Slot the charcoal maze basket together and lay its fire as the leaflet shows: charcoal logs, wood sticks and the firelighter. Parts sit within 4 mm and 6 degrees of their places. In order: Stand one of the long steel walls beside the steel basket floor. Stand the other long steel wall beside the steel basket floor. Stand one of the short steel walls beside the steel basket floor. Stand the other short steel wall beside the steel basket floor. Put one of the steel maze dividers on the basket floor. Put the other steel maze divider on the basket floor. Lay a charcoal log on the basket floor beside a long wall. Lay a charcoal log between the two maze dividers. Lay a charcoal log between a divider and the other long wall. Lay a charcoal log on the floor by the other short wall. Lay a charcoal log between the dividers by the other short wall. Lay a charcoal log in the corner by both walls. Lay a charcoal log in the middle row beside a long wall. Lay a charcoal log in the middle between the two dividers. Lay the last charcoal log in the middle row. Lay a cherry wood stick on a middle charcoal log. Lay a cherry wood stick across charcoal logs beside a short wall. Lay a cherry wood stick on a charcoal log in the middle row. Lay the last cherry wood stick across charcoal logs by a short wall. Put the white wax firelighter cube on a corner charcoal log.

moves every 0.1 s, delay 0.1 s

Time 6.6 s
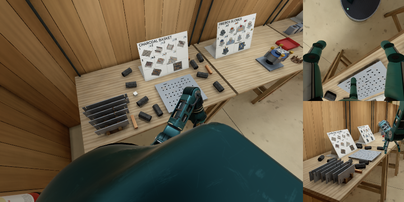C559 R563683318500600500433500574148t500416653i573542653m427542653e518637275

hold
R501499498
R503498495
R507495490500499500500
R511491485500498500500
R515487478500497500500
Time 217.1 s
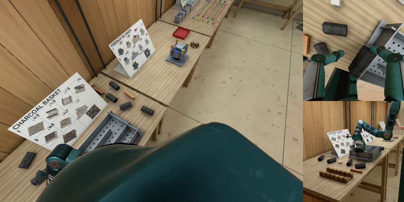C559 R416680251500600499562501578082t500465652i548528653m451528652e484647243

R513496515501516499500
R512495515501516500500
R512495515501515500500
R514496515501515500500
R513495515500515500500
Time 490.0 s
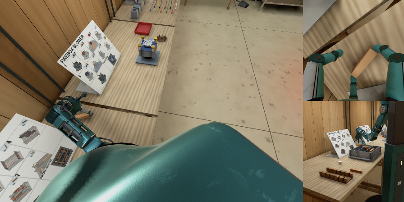C559 R399674334493597523527524407095t500461653i555532652m444533652e460635266

hold
R500498500e500497499
R500493500e500492499
R500486500e500485499
R500479499e500480499
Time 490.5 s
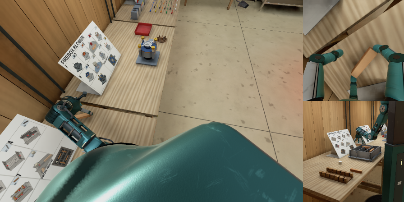C559 R399674334493597523527524407095t500461653i555532652m444533652e460635266

R500473499e500478500
R500474500e499478500
R500477500e500479500
R500479500e500479500
R500480500e500479500
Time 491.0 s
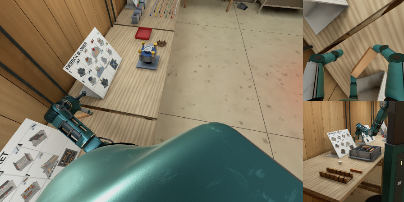C559 R399672334493597523527524407095t500461653i555532652m444533652e459635266

R500479500e500479500
R500479500e500479500
R500479500e500479500
R500479500e500479500
R500482500e501480499
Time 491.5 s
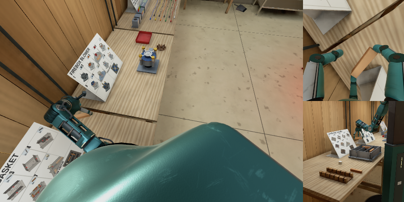C559 R399672334493597523527524407095t500461653i555532652m444533652e459635266

R500487500e501481499
hold
hold
hold
hold
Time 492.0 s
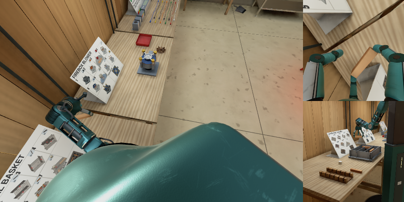C559 R399674334493597523527524407095t500461653i555532652m444533652e460635266

hold
R502499497501499500500
R505499493501498500500
R509500487500496500500
R512501482500494500500
R517502475501491500500
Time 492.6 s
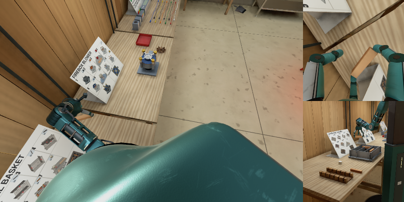C559 R401674330492597523531525408095t500461653i555532652m444533652e464639262

R520502469501489500500
R523501465501489500500
R524501464501488500500
R523502464500488500500
R522502464500488499500
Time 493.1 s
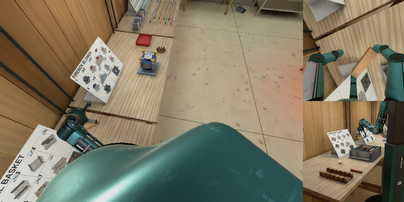C559 R412675313487596524548527417095t500461653i555532652m444533652e482646249

R519503463500487499500
R515503462500487500500
R510503460500486500500
R507503459499486500500
R504504458499485499500
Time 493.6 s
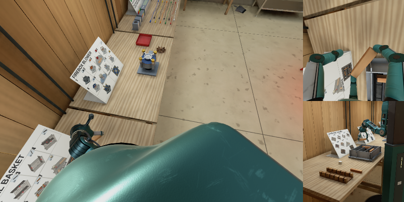C559 R420676293482596521567527431095t500461653i555532652m444533652e498648238

R503504459499485499500
R502504459498485500500
R502504458498485500500
R503503458499485500500
R503503457499485500500
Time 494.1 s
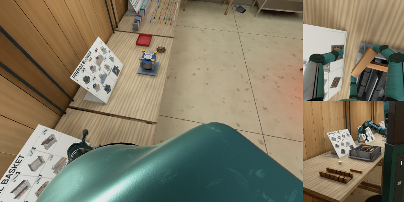C559 R421678271478597514583526451095t500461653i555532652m444533652e510646235

R503503458498485500500
R503504458498486499500
R502505461499487499500
R501505466499489500500
R500506474499493500500
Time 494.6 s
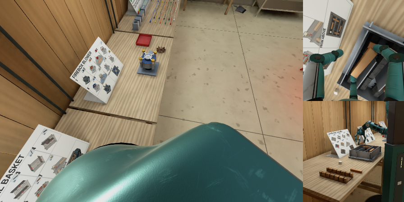C559 R422680249476597508593525473095t500461653i555532652m444533652e517645239

R500505482499496500500
R499504489
R500503494
hold
R500500499
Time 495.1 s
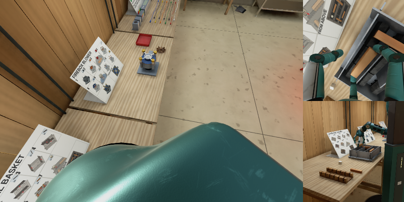C559 R422682242476597506594525478095t500461653i555532652m444533652e517645241

hold
hold
R499502500
R499506499
R500511499499499500500
R500514499
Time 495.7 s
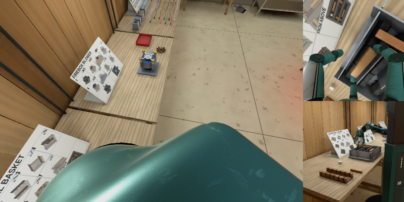C559 R422685241476597505594525478095t500461653i555532652m444533652e517645241

R500516499
R500516499
R500513499
R500509500
R500505500
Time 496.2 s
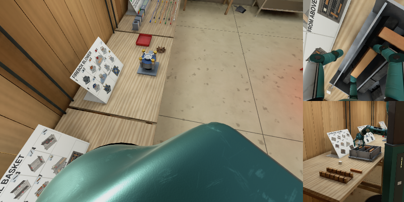C559 R422692241476597504595524478095t500461653i555532652m444533652e518645241

R500503500
hold
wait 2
R500500500
R500501500
R500502500
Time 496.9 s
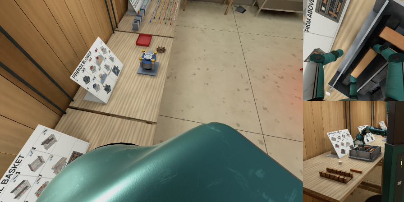C559 R422693241476597504594525478095t500461653i555532652m444533652e518645241

R500502499
hold
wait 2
Ri503502500m497502501
Ri504503500m498501501
Ri505503500m498501502
